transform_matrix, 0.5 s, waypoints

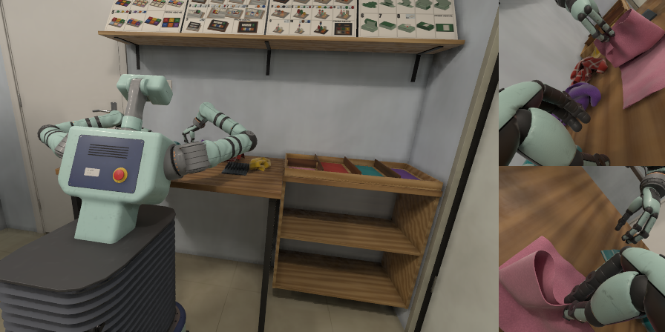R 546 -59 901, 1 -6 -100, -1 100 -6, 0, tips 12 32 105, 18 41 105, 2 40 106. L 576 176 884, 15 -33 -93, -38 85 -36, 38, tips 13 -14 105, 18 -64 105, 3 -65 105. Base. Camera -641 -545 1158, 95 13 -27, 15 -99 6
right matrix: -1.000 -0.005 0.006 0.546 -0.006 0.998 -0.056 -0.059 -0.006 -0.056 -0.998 0.901; gripper: 0.000; thumb: 0.012 0.032 0.105; index: 0.018 0.041 0.105; middle: 0.002 0.040 0.106
left matrix: -0.914 -0.375 0.152 0.576 -0.405 0.853 -0.329 0.176 -0.007 -0.362 -0.932 0.884; gripper: 0.038; thumb: 0.013 -0.014 0.105; index: 0.018 -0.064 0.105; middle: 0.003 -0.065 0.105
base: 0.000 0.000 0.000

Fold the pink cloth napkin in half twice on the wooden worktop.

right matrix: -1.000 -0.004 -0.005 0.546 -0.004 0.985 0.175 -0.111 0.004 0.175 -0.985 0.890; thumb: 0.015 0.053 0.098; index: 0.016 0.030 0.101; middle: 0.004 0.033 0.102
left matrix: -0.937 -0.327 0.123 0.577 -0.349 0.882 -0.316 0.134 -0.005 -0.339 -0.941 0.887; gripper: 0.034; thumb: 0.013 -0.016 0.104; index: 0.018 -0.062 0.105; middle: 0.003 -0.064 0.105
